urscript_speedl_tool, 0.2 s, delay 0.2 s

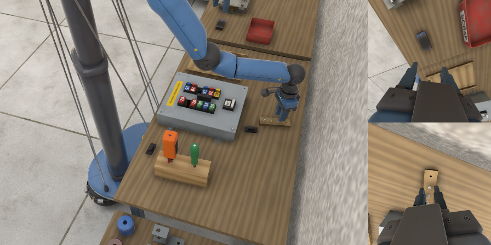R 387 1050 892, 0 100 0, 21 0 -98, 24. L 176 936 1486, 0 100 0, 63 0 -78, 60. Base. Camera 1102, 0 78 63, 100 0 0

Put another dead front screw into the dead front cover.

speedl(in_tool([0.002, 0.000, 0.040, 0.00, 0.00, 0.00]), a=5) # right
rq_move(255) # right
speedl(in_tool([0.000, 0.000, 0.000, 0.00, 0.00, 0.00]), a=5) # left
rq_move(92) # left
set_base([0.000, 0.000, 0.00])
